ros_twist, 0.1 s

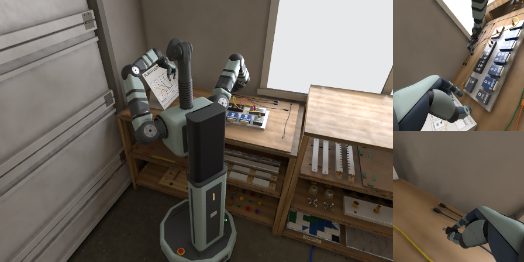R 415 -630 84, 44 25 -86, 54 -84 3, 1, tips 13 30 105, 14 49 106, 5 37 54, -8 35 48. L 456 -167 328, 0 0 -100, -30 95 0, 13, tips 13 -21 104, 13 -57 105, 5 -37 62, -9 -34 55. Base. Camera -857 584 996, 66 -47 -58, -59 -81 -3

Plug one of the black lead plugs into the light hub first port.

right_twist: {linear: {x: -0.039, y: 0.026, z: 0.051}, angular: {x: -0.34, y: 0.41, z: 0.03}}
right_gripper: {position: 0.000}
right_thumb: {thumb_x: 0.000, thumb_y: 0.000, thumb_z: 0.000}
right_index: {index_x: 0.000, index_y: 0.000, index_z: 0.000}
right_middle: {middle_x: 0.000, middle_y: 0.000, middle_z: 0.000}
right_ring: {ring_x: 0.000, ring_y: 0.009, ring_z: -0.009}
left_twist: {linear: {x: 0.000, y: 0.000, z: 0.000}, angular: {x: 0.00, y: 0.00, z: 0.00}}
left_gripper: {position: 0.013}
left_thumb: {thumb_x: 0.000, thumb_y: 0.000, thumb_z: 0.000}
left_index: {index_x: 0.000, index_y: 0.000, index_z: 0.000}
left_middle: {middle_x: 0.000, middle_y: 0.000, middle_z: 0.000}
left_ring: {ring_x: 0.000, ring_y: 0.000, ring_z: 0.000}
cmd_vel: {linear: {x: 0.000, y: 0.000}, angular: {z: 0.00}}
